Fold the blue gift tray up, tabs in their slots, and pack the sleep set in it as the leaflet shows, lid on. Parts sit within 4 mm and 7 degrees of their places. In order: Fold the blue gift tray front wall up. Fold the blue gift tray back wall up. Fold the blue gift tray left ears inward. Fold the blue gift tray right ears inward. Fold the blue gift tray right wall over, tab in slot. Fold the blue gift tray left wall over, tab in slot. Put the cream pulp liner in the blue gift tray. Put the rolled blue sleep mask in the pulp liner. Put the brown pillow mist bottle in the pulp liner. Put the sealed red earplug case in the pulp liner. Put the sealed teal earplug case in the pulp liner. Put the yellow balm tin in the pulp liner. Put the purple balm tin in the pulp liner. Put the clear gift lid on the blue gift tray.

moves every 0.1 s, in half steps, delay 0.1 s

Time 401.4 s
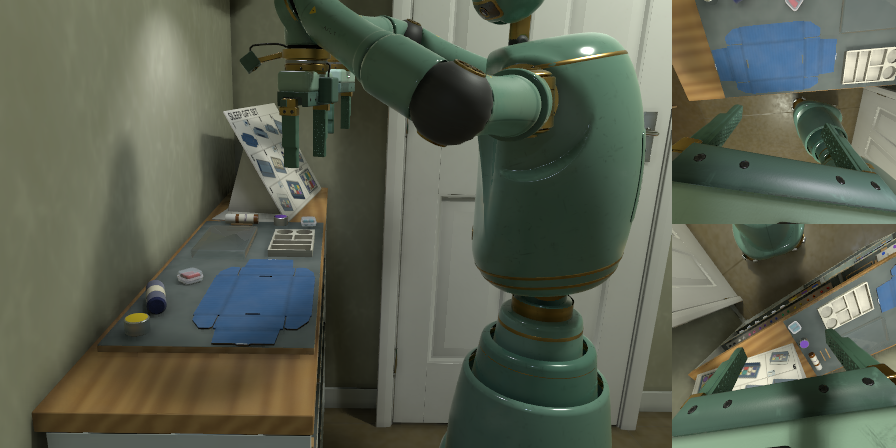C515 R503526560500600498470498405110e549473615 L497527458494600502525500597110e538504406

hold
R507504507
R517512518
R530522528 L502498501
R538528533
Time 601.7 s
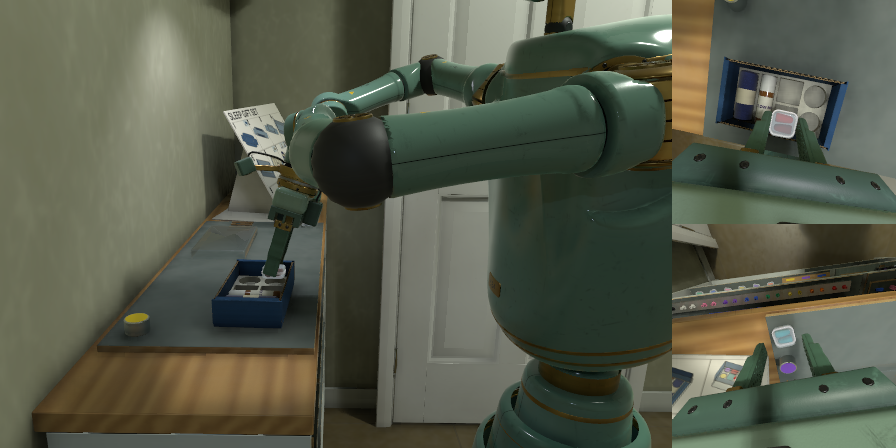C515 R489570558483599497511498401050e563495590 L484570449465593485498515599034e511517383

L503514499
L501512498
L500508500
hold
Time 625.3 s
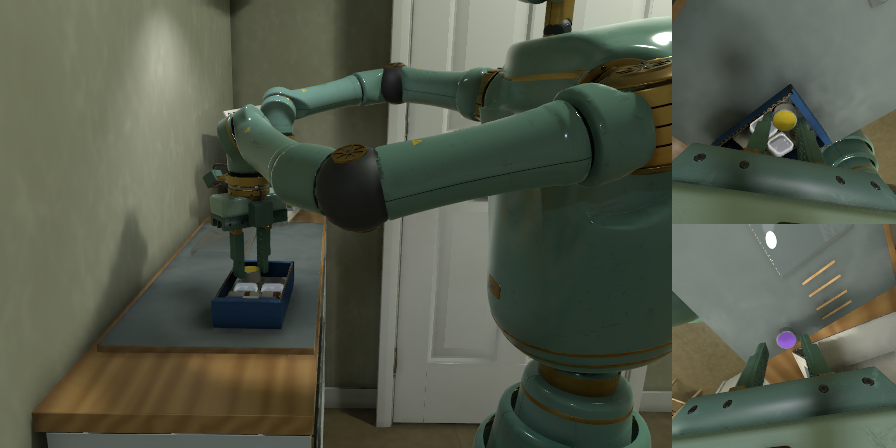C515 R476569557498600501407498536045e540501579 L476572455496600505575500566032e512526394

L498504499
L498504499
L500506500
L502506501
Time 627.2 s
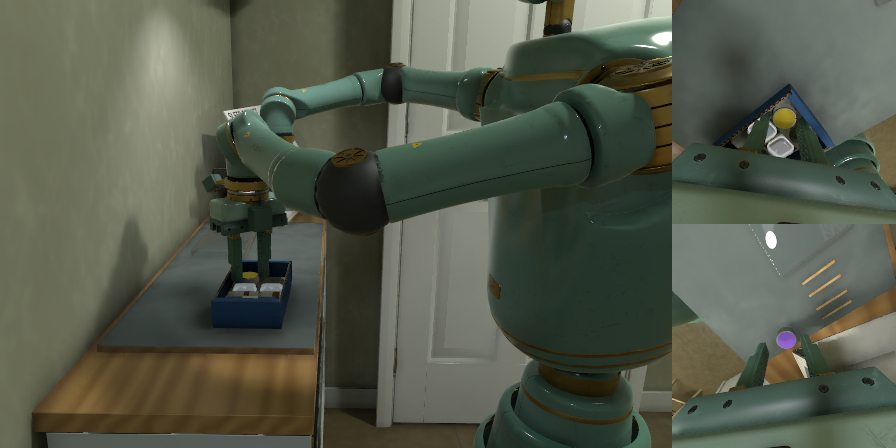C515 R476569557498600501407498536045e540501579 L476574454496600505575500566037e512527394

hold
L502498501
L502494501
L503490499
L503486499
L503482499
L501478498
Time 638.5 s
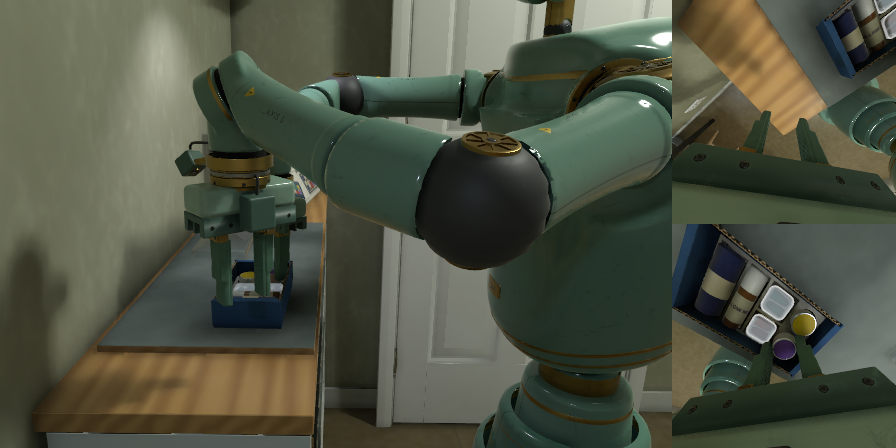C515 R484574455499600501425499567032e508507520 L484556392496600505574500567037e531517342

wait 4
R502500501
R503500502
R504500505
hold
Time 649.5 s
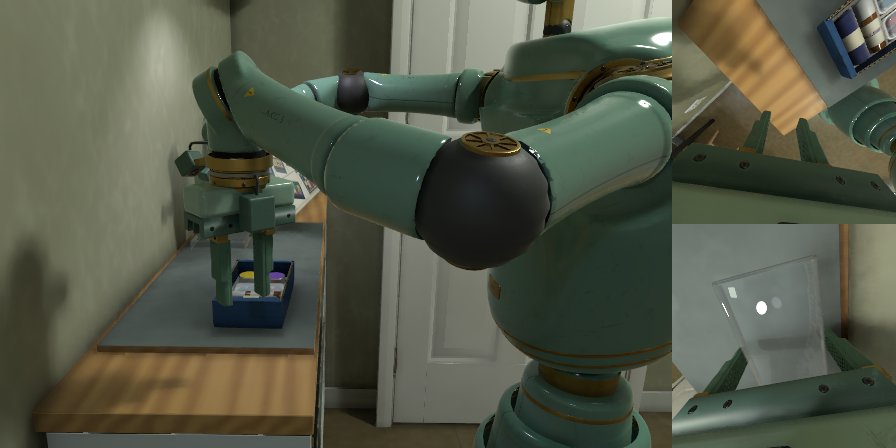C515 R452575518498600500400498500102e514504546 L484556392496600505574500567037e531517342

R518466471
R521472466
R520476461
R522480454
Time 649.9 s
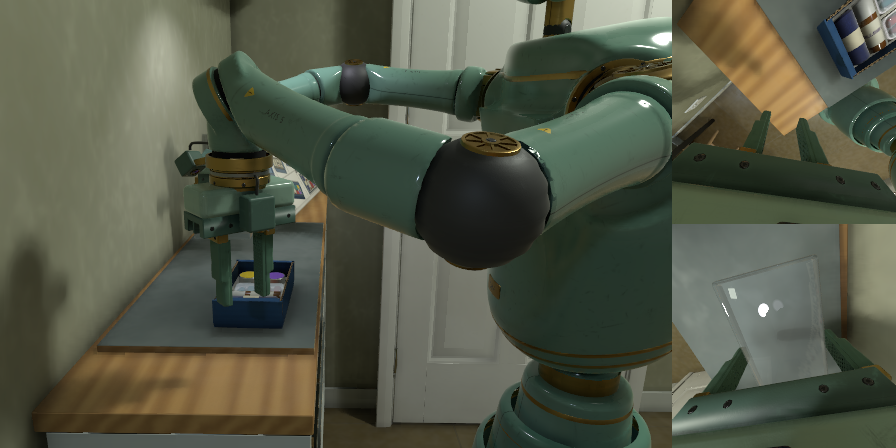C515 R456568511498600500400498500102e515500547 L484556392496600505574500567037e531517342

R524484447
R526486441
R527488434500502500500
R526492429
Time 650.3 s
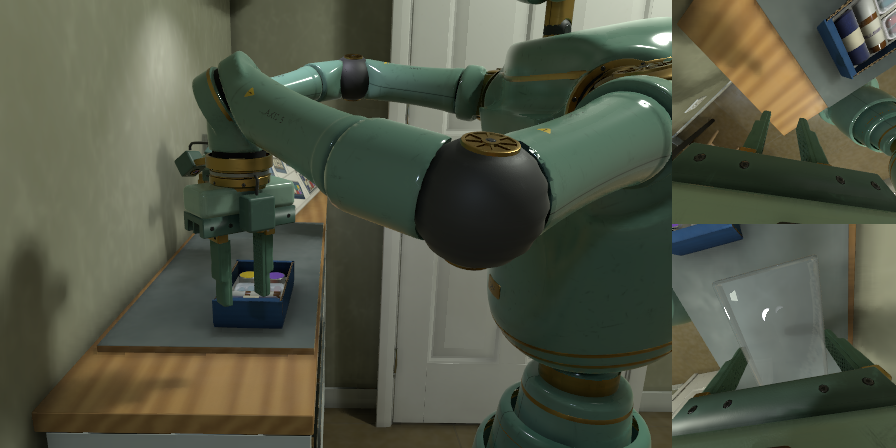C515 R461564500498600500400498500102e513497544 L484556392496600505574500567037e531517342

R526494429
R525496431498500499500
R524500432
R525502431
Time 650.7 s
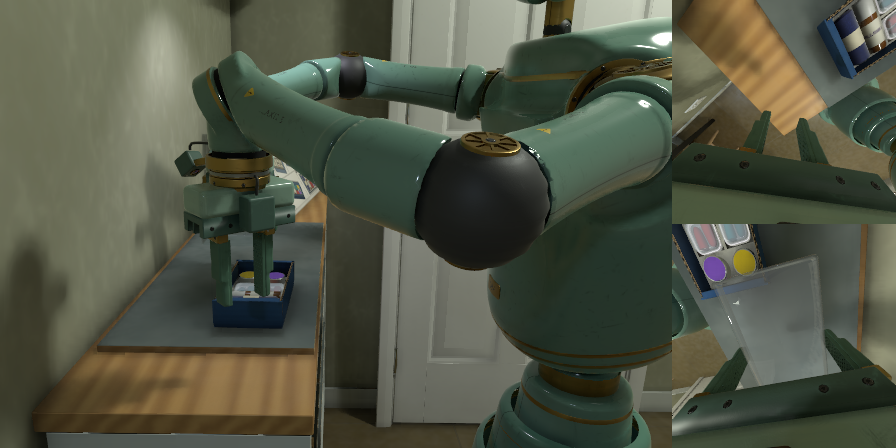C515 R466563484498600500400498501102e511497536 L484556392496600505574500567037e531517342

R524500432500502500500
R524498435
R522500438
R521500440
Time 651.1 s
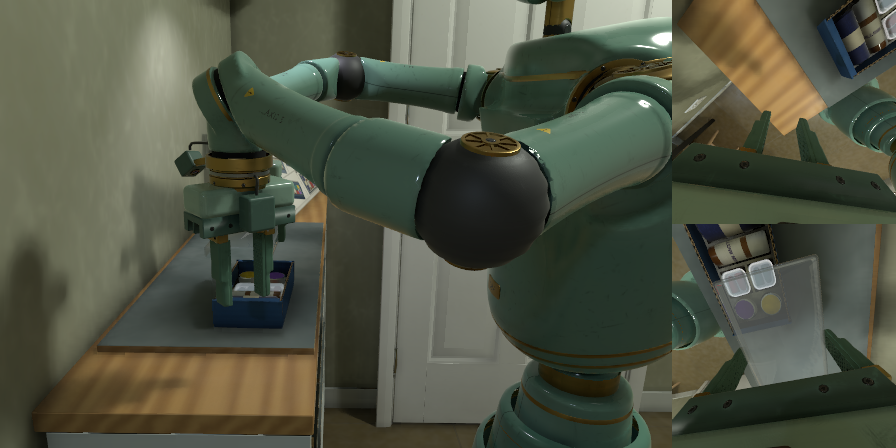C515 R471563469498600500400498502102e509497526 L484556392496600505574500567037e531517342

R519500443
R517502447
R514502455
R511502460
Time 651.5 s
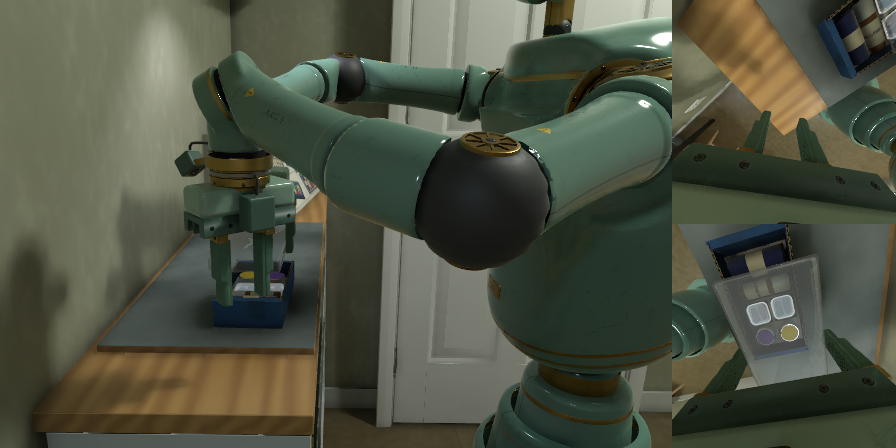C515 R475564458498600500400498502102e508498516 L484556392496600505574500567037e531517342

R511508464
R510514469
R508518476
R506516483
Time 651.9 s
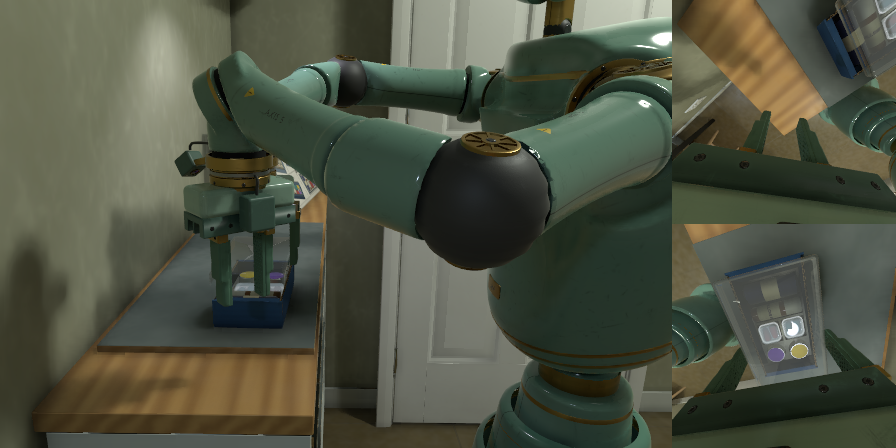C515 R478566448498600500400498502102e508500509 L484556392496600505574500567037e531517342

R505510489
hold
hold
hold
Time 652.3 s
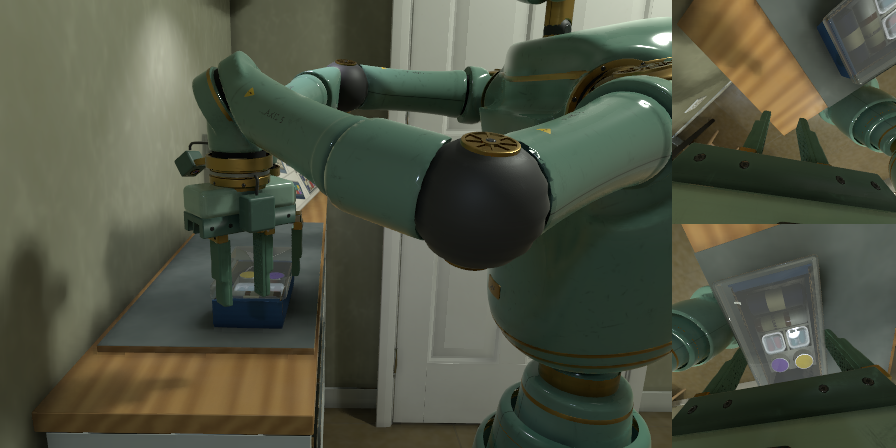C515 R478568445498600500400498502102e508501506 L484556392496600505574500567037e531517342

R500498500
R498500499500502500500
hold
R503502499
R503504499499500502500
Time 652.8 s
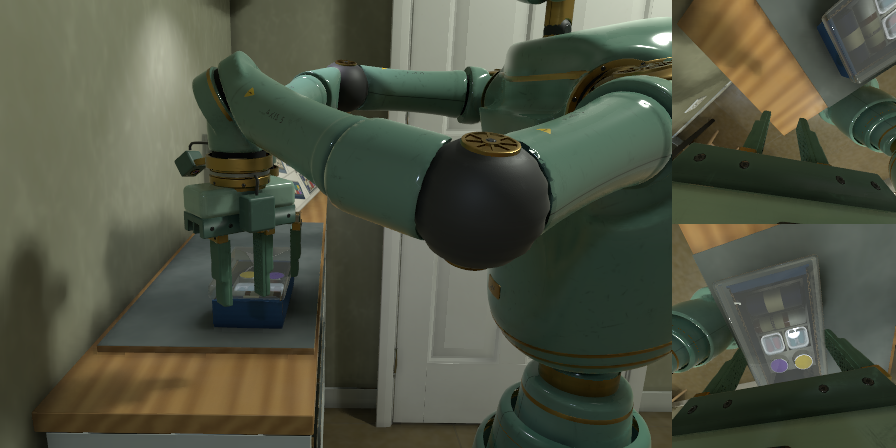C515 R478569445498600500400498503102e508502506 L484556392496600505574500567037e531517342

R502506501
R500506500
R500506500
R501506498
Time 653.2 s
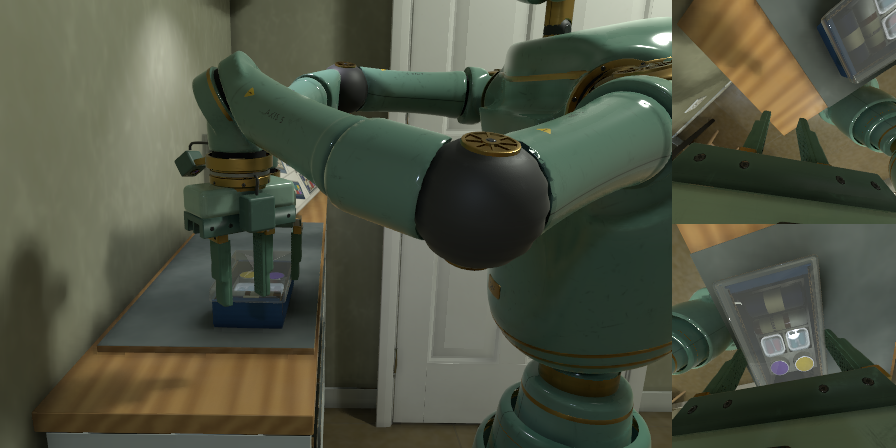C515 R478570445498600500400498503102e508503506 L484556392496600505574500567037e531517342

R501506498
R501506498
R501506498
R503506499
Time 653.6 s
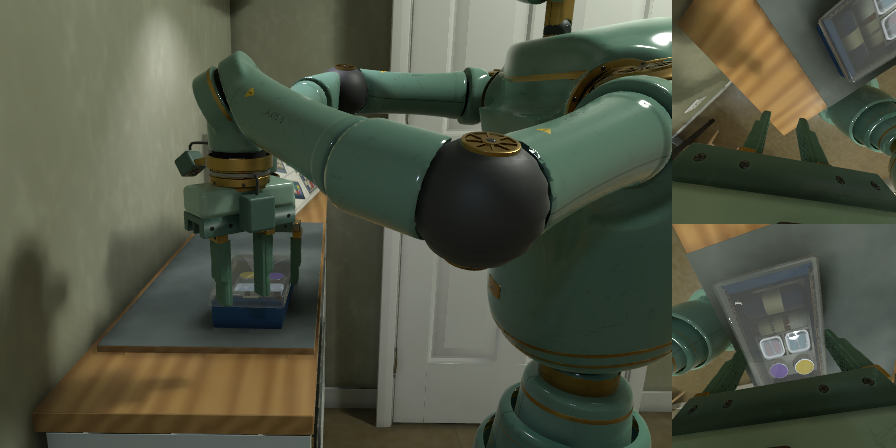C515 R478572445498600500400498503102e508504506 L484556392496600505574500567037e531517342

R502506501
R502504501
R502504501
R500504500
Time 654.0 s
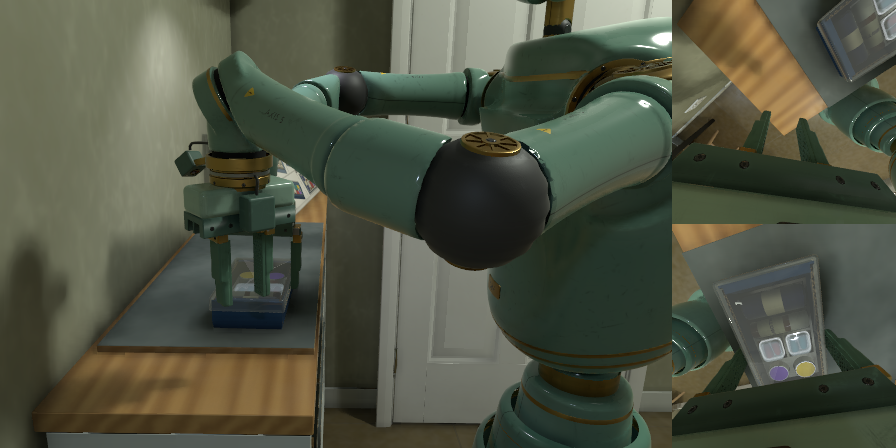C515 R478573445498600500400498503102e508504506 L484556392496600505574500567037e531517342

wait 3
R502506501
R502508501
R502510501
hold
hold
R500512500
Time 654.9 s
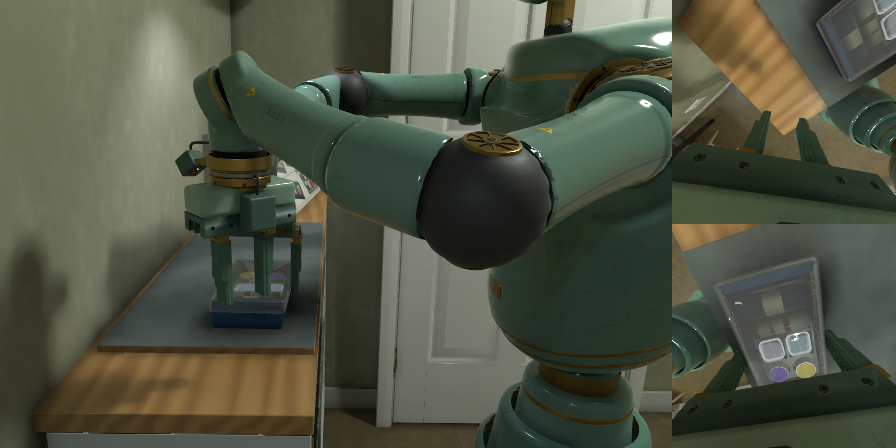C515 R478574445498600499400498503102e508505506 L484556392496600505574500567037e531518342

hold
hold
hold
hold
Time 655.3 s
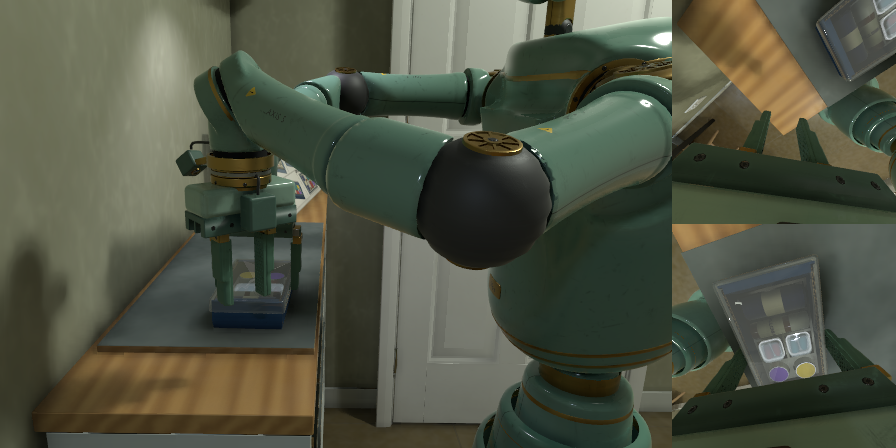C515 R478574445498600500400498503102e508505505 L484556392496600505574500567037e531518342

R502510501
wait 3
R502508501
R502506501
R502502501
R502500501
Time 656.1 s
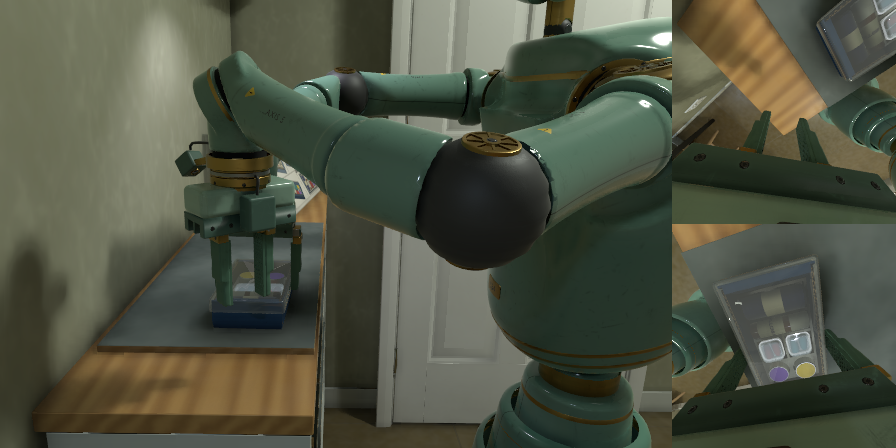C515 R478574445498600500400498503102e508505506 L484556392496600505574500567037e531518342

hold
R500498500
hold
hold
R502498501
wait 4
R500502500
hold
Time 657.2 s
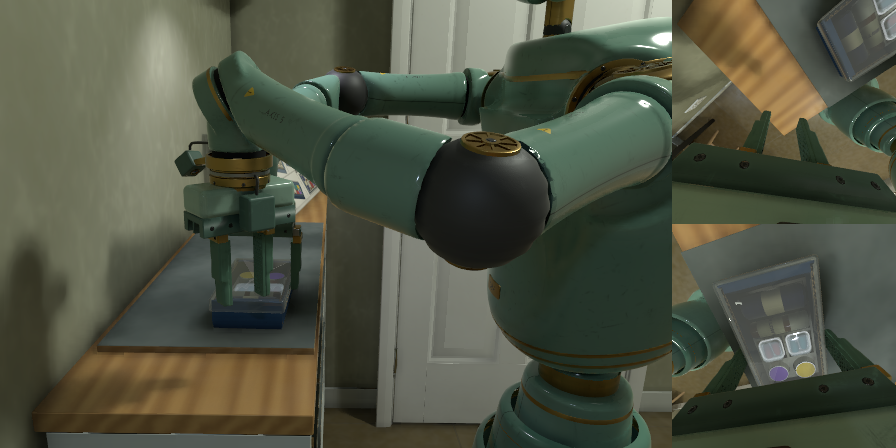C515 R478574445498600500400498503102e508505506 L484556392496600505574500567037e531517342

R502504501
R502506501
R502508501
R503512499
R503514499
R503518499
hold
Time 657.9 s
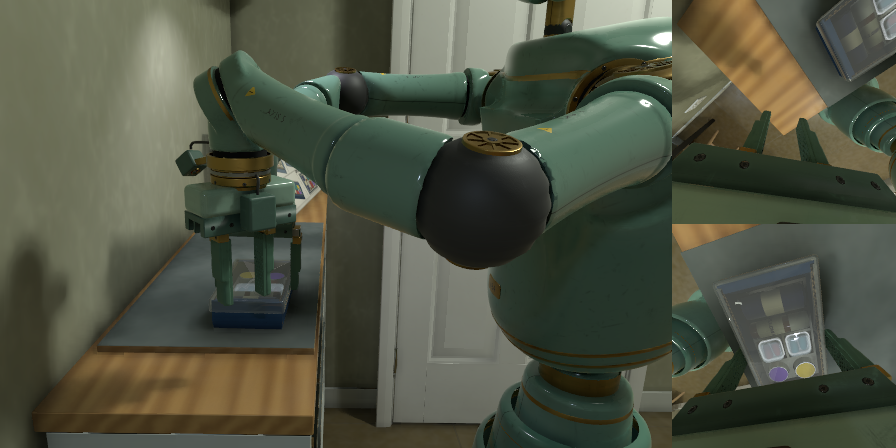C515 R478574445498600500400498503102e508505505 L484556392496600505574500567037e531517342

R502520497
R501522498
hold
R500500500500500500500
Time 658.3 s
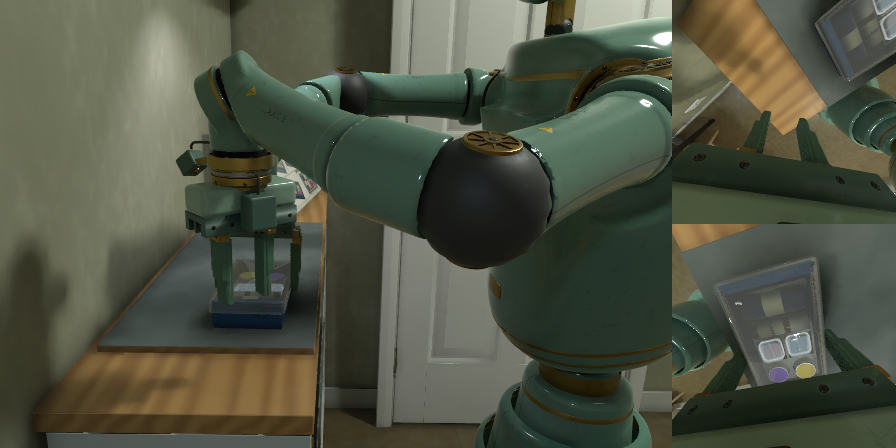C515 R478574445498600500400498503102e508505505 L484556392496600505574500567037e531518342

hold
hold
R503500499
hold
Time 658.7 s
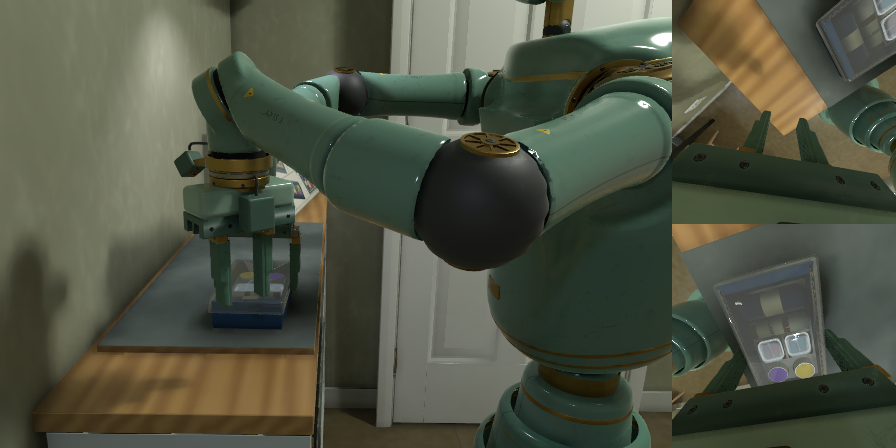C515 R478574445498600500400498503102e508505505 L484556392496600505574500567037e531518342

hold
R503500499500500500514
hold
hold
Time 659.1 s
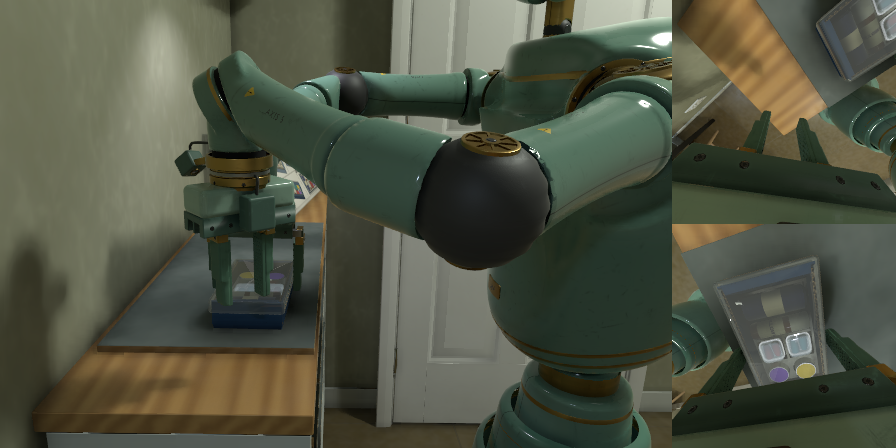C515 R478574445498600500400498503110e508505505 L484556392496600505574500567037e531517342

R501498503
hold
R502496501
R502492501
R502486501
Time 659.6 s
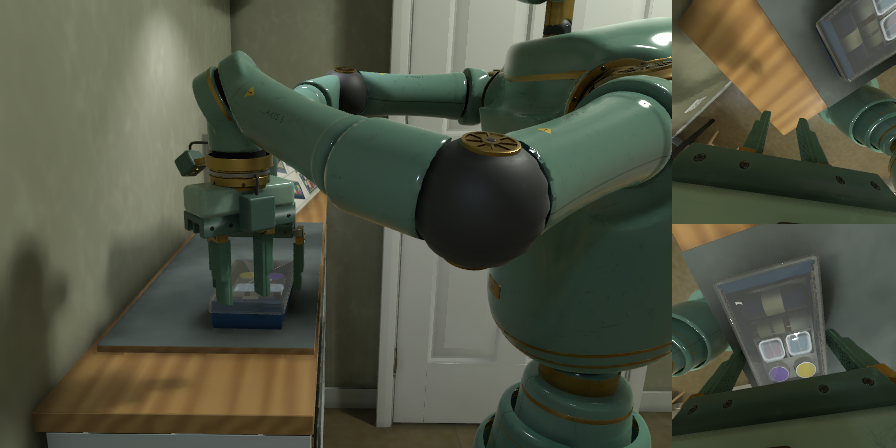C515 R478574445498600500400498503110e508505505 L484556392496600505574500567037e531517342

R502480501
R500474500
R500468500
R503466502
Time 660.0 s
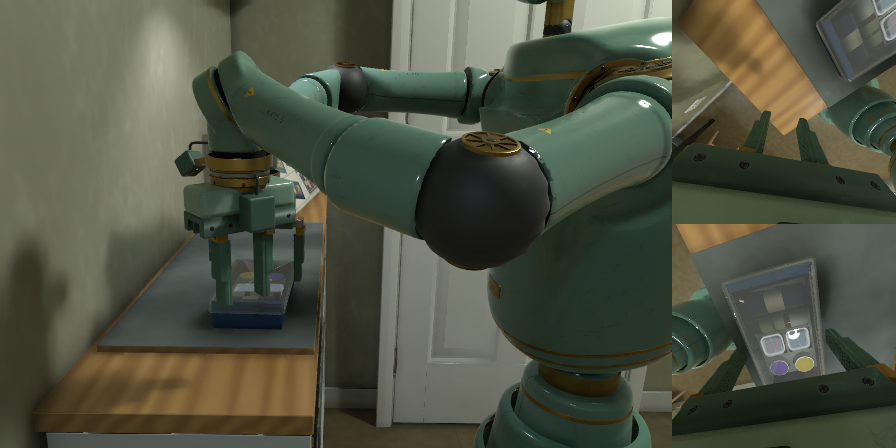C515 R478570445498600500400498503110e508502506 L484556392496600505574500567037e531517342

R505468508498500499500
R505470515
R505472522501500498500
R505472529
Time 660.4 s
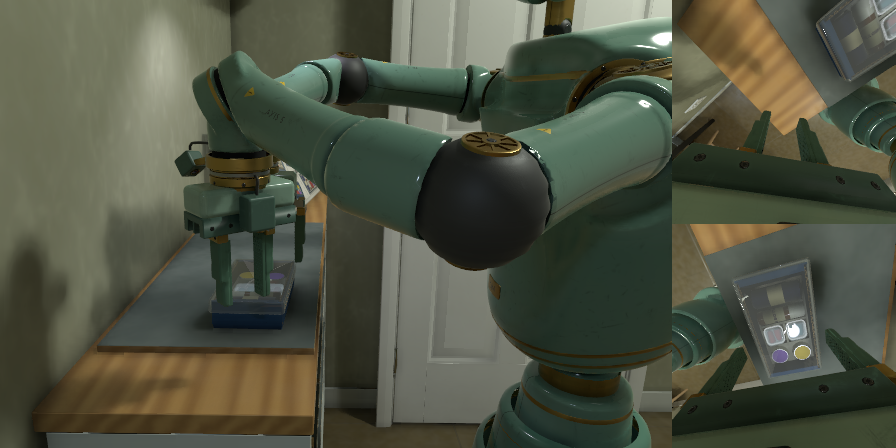C515 R479563447498600499400498503110e509498508 L484556392496600505574500567037e531517342

R508472540
R510474551
R510478559
R511482561
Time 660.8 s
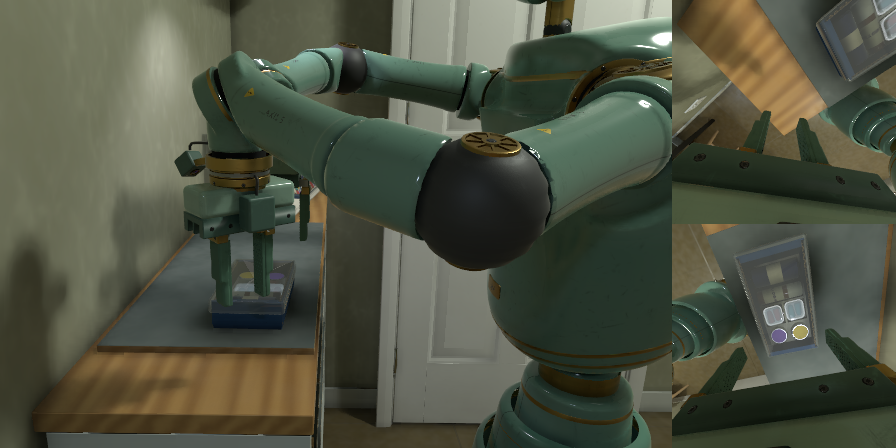C515 R480557455498600500400498503110e509493517 L484556392496600505574500567037e531517342

R511486561
R510488559
R511488554
R510490551
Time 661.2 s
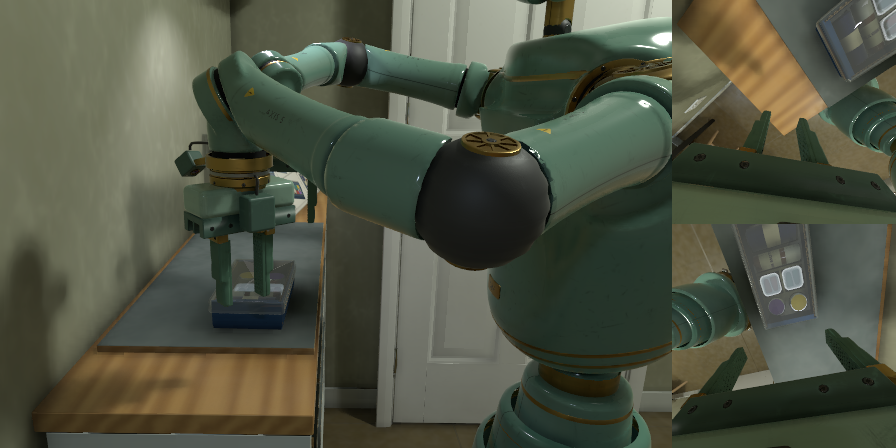C515 R482553468498600500400498503110e511490531 L484556392496600505574500567037e531518342

R508490548
R507494545
R507498538
R505500522
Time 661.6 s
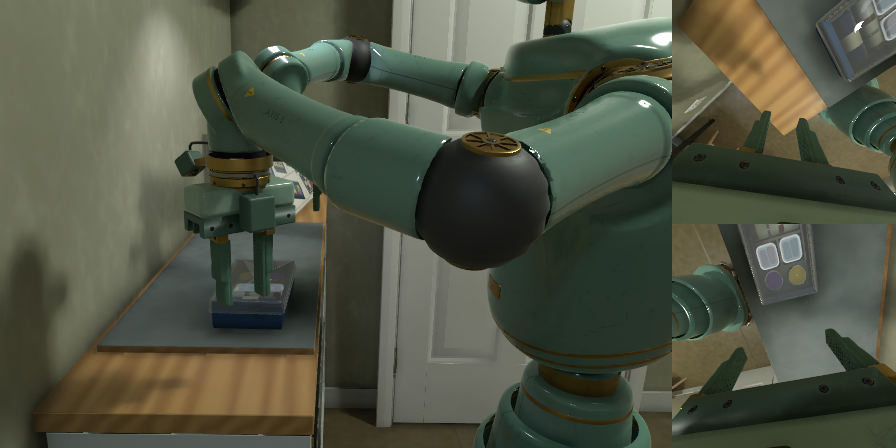C515 R484552479498600500400498503110e514488541 L484556392496600505574500567037e531517342

hold
hold
hold
hold
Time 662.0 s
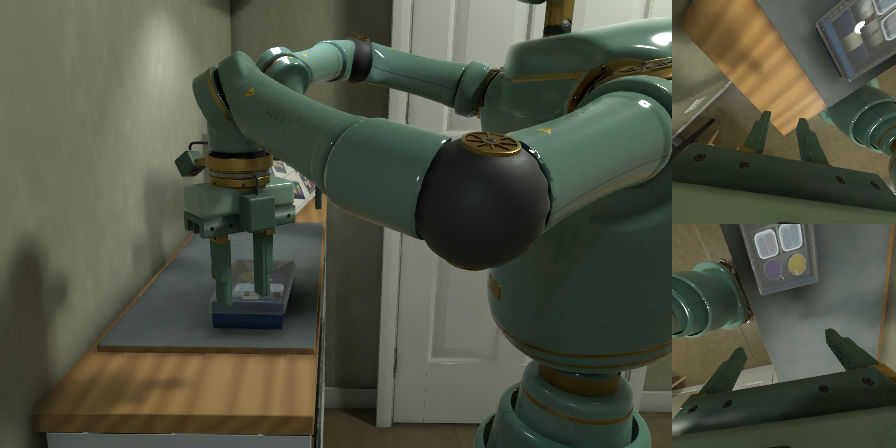C515 R485552482499600500400499503110e515488543 L484556392496600505574500567037e531517342

hold
hold
hold
hold
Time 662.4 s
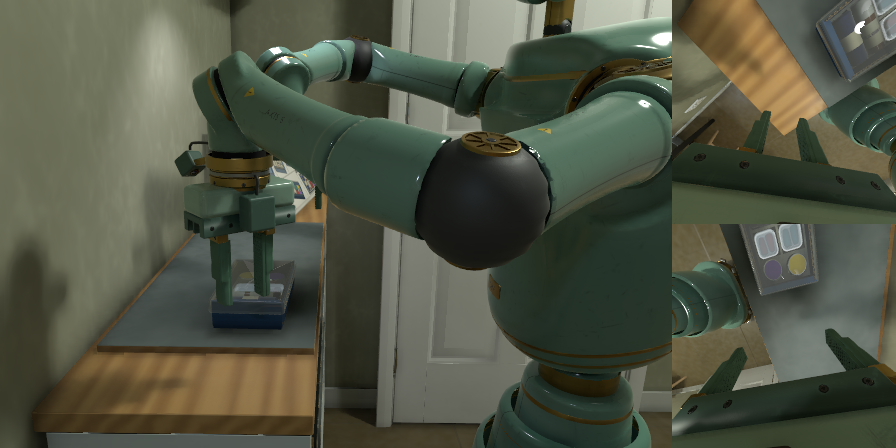C515 R485552482499600500400499503110e515488543 L484556392496600505574500567037e531517342

hold
hold
hold
hold
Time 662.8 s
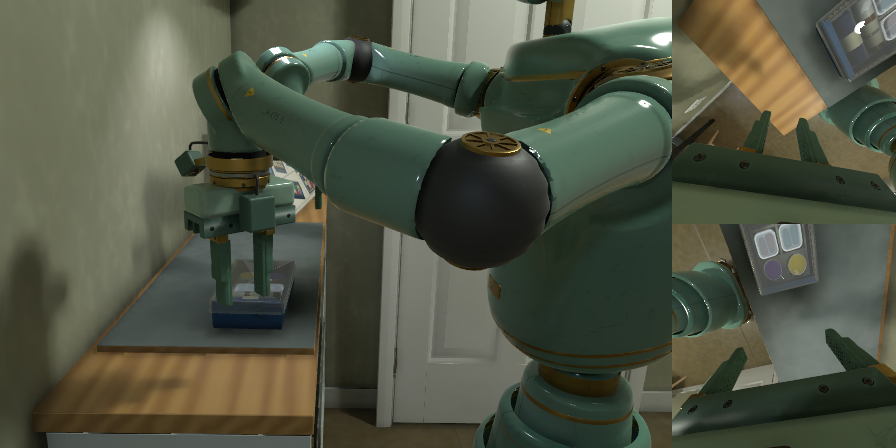C515 R485552482499600500400499503110e515488543 L484556392496600505574500567037e531517342

done
